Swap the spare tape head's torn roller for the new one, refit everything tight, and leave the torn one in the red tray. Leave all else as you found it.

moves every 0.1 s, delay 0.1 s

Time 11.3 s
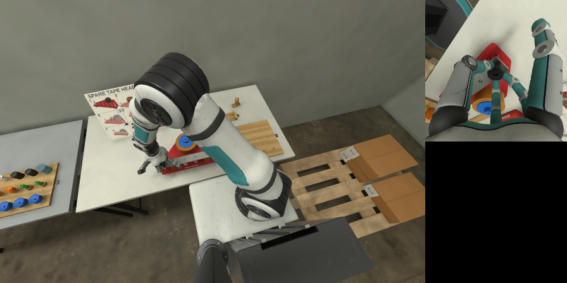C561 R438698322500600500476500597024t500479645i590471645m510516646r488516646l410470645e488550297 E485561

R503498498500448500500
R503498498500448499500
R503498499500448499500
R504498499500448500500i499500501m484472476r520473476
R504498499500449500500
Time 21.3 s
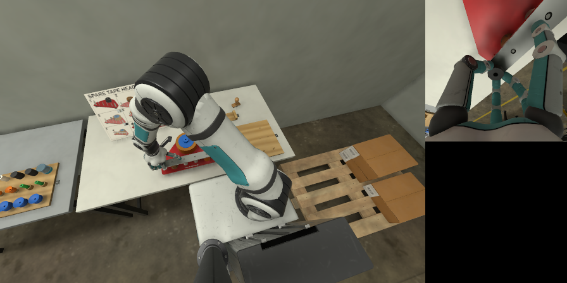C561 R438698322500600499511499401023t500479645i589471645m510516646r489516646l411471645e489550297 E485561

R502499500501449500500
R502499500500459500500
R502499500500471500500
R502499500500484500500
Rm486471478r517472477
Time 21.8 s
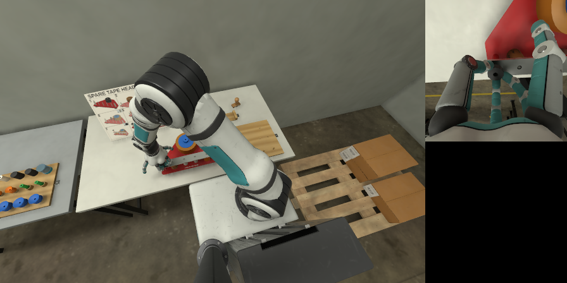C561 R438698322500600500576500435023t500479645i589471645m510516646r489516646l411471645e488550297 E485561

hold
hold
Rt500523485m490481487r512480486
R501499500501501501500t500506497m498495497r503495497
R501499500501502501500t500499500m500501500r500501500
R501499500500502500500
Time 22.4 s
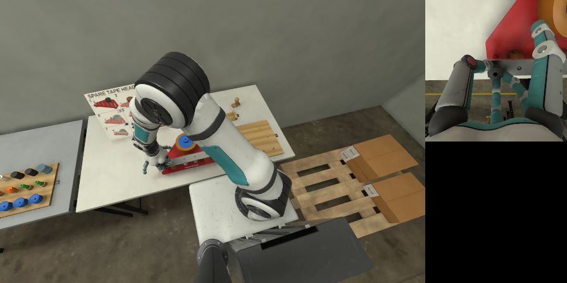C561 R438698322500600500576500435025t500478646i589471645m511516646r489516646l411471645e488550297 E485561

R501499500500504500500m500501500r499500500
R501499500500508500500t500500499m501500500r499500500
R501498500500518500500t500497500i502499499m503503500r497502500l498499499
R501499500500529500500t500491500i511496494m507508500r493508500l490497495
R501499499500540500500t500490500i515495491r492509499l487496492
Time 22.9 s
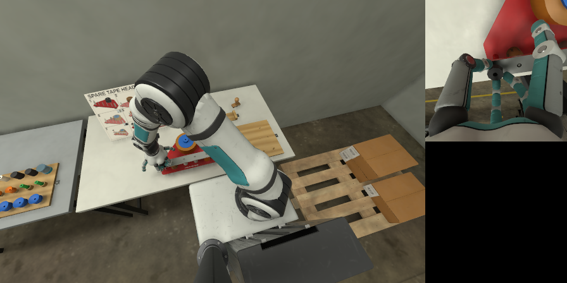C561 R438698322500600500561500421032t500475646i590471645m513519646r487519647l410471644e489550297 E485561

R501499499500548500500t500494501i515495490r495507500l484495490
R501499499500551500500t500499500i512496491r498502500l486495490
R501499500501552500500t500502501i510497492l490496492
R501499500501552500500r501499500l494498495
R501499499500552500500l496499497
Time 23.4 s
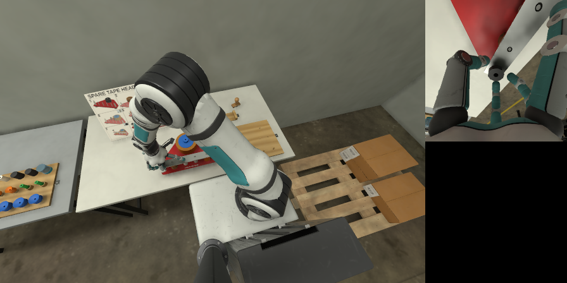C561 R438698322500600500474500403048t500468646i610465632m518526646r481526646l390464632e488550297 E485561

R501499499500552500500i502499498
R501499499500552500500
R501499499500552500500
R502499499500552500500
R502499499500551500500
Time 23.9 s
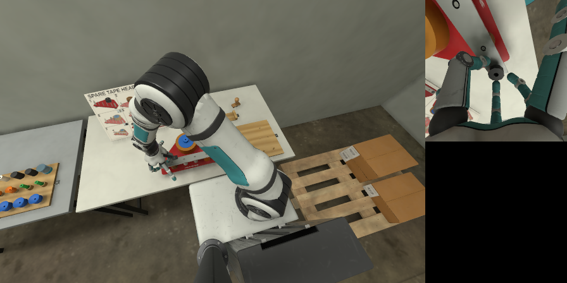C561 R438698322500600500405500468047t500469647i613463629m518526646r482526646l387464629e488550297 E485561

R501499500500551500500
R501499500500552500500
R501499499500552500500
R502499499500552500500
R502499499500552500500
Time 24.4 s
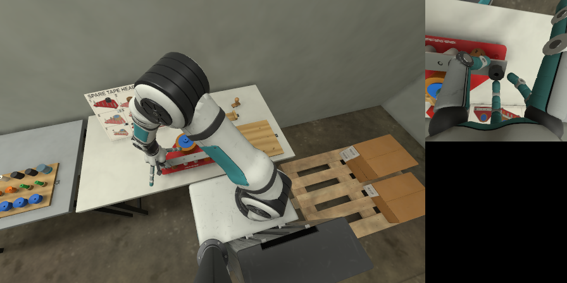C561 R438698322501600500420501560047t500469647i613463629m518526646r482526646l387464629e488550297 E485561

R501499500501552500500
R501499500501552500500
R501499499500552501500
R502499499500552501500
R502499499500552500500
